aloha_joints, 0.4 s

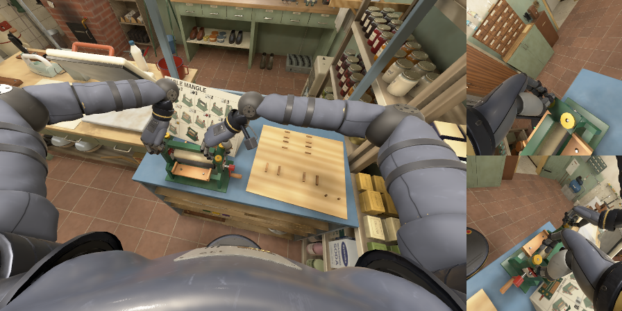R joints 76 20 -92 98 94 -51 -30, 424 74 245, 0 0 -100, -20 98 0, 36, tips 15 21 125, 24 72 125, 7 72 125, -10 41 66, -22 39 59. L joints 85 42 -107 88 96 -106 -167, 457 299 220, -1 -1 -100, 83 -56 0, 0, tips 36 -50 117, 22 -62 125, 5 -54 123, -10 -41 57, -22 -42 52. Torso joints 908. Base. Camera 117 1 745, 52 3 -85, 6 -100 0
[1.486, 0.735, -1.862, 1.543, 1.668, -1.852, -2.923, 0.00, 0.036, -0.050, 0.117, 0.022, -0.062, 0.125, 0.005, -0.054, 0.123, -0.010, -0.041, 0.057, -0.022, -0.042, 0.052, 1.327, 0.358, -1.607, 1.705, 1.632, -0.898, -0.526, 0.37, 0.015, 0.021, 0.125, 0.024, 0.072, 0.125, 0.007, 0.072, 0.125, -0.010, 0.041, 0.066, -0.022, 0.039, 0.059, 0.908, 0.000, 0.000, 0.000]

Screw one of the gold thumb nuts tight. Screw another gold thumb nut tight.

[1.491, 0.741, -1.860, 1.537, 1.660, -1.852, -2.922, 0.36, 0.019, -0.019, 0.125, 0.024, -0.073, 0.126, 0.006, -0.073, 0.126, -0.010, -0.040, 0.065, -0.021, -0.039, 0.059, 1.326, 0.356, -1.608, 1.702, 1.633, -0.898, -0.528, 0.37, 0.014, 0.022, 0.124, 0.024, 0.073, 0.125, 0.007, 0.072, 0.125, -0.010, 0.041, 0.066, -0.022, 0.039, 0.060, 0.908, 0.000, 0.000, 0.000]
